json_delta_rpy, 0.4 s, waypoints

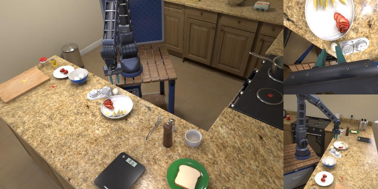R 558 -188 1066, 0 0 -100, 9 -100 0, 30. Camera 1718 -60 1965, -75 2 -67, 10 99 -8

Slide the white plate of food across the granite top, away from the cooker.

{"arm": {"position": {"x": 77.7, "y": 90.2, "z": -64.5}, "rotation": {"roll": 0.2, "pitch": -0.1, "yaw": 4.7}}}
